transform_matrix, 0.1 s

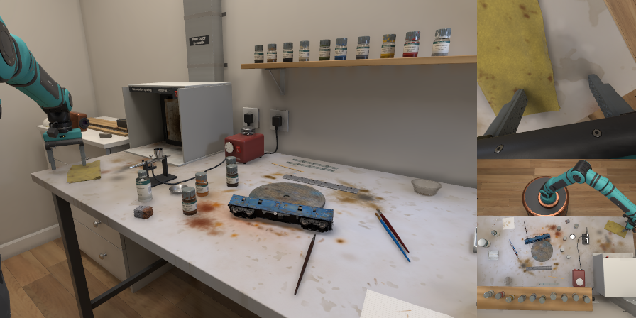R 895 201 21, 0 0 -100, -34 94 0, 84. Camera -163 -304 332, 95 -9 -29, -10 -99 -2
matrix: -0.940 -0.341 0.003 0.895 -0.341 0.940 0.001 0.201 -0.003 0.000 -1.000 0.021; gripper: 0.084

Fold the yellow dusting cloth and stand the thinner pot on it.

matrix: -0.940 -0.340 0.005 0.872 -0.340 0.940 0.003 0.180 -0.006 0.001 -1.000 0.020
